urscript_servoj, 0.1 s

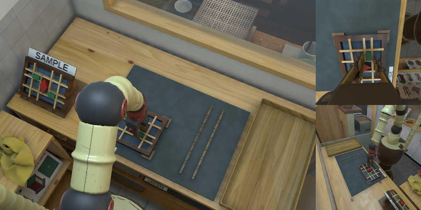R joints -26 12 39 105 1 23 106, 440 204 71, 1 1 -100, -99 -16 -1, 28. Torso joints 255. Camera 77 -187 1352, 35 28 -89, 59 -81 -2
servoj([-0.4573, 0.2025, 0.6892, 1.8382, 0.0150, 0.3953, 1.8522])
rq_move(200)
set_torso([0.255])

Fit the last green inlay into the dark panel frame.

servoj([-0.4593, 0.0834, 0.6863, 1.9210, 0.0075, 0.3388, 1.8609])
rq_move(123)
